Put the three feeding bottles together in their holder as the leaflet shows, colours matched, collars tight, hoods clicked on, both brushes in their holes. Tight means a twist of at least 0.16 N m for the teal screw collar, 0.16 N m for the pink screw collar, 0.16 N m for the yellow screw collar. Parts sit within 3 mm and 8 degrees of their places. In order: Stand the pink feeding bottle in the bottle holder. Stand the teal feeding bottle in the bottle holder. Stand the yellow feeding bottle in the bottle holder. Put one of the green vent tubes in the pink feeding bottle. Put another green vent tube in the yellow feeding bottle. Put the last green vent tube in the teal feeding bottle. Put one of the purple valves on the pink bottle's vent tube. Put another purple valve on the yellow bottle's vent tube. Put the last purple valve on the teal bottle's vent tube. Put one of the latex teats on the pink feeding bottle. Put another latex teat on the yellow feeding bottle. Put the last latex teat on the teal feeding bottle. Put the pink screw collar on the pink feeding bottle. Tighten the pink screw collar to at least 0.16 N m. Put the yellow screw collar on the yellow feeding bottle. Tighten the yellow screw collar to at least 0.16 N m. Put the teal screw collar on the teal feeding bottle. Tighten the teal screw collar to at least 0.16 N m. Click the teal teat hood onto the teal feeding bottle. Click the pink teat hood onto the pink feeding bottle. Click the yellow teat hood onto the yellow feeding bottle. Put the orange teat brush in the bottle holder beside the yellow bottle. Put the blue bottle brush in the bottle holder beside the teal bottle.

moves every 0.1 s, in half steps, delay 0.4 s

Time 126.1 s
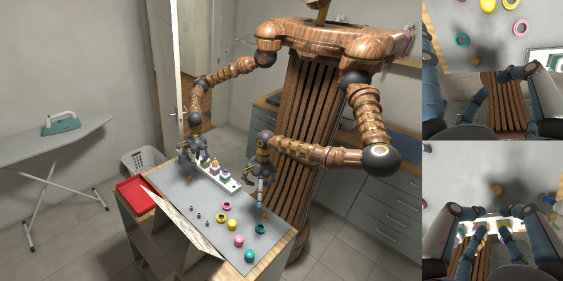C535 R481724522501600501516499599047t500467679i533500679m500533679r467500679e488646626 L562713465500600500401500511026t500522663i644500660m500477663r354500657e637614398

R499512502
R504500501
hold
R502500501
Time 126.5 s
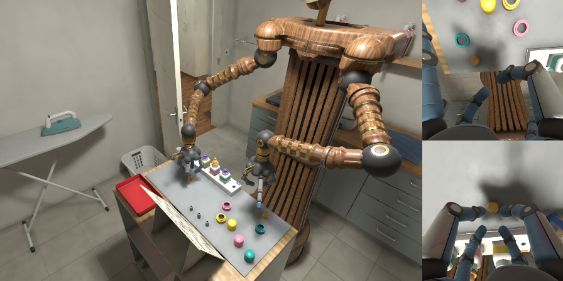C535 R474741521501600501516499599047t500467679i533500679m500533679r467500679e490651622 L562713465500600500401500511026t500522663i644500660m500477663r354500657e637614398

R504520501
R504544501
R504552499
R504544501
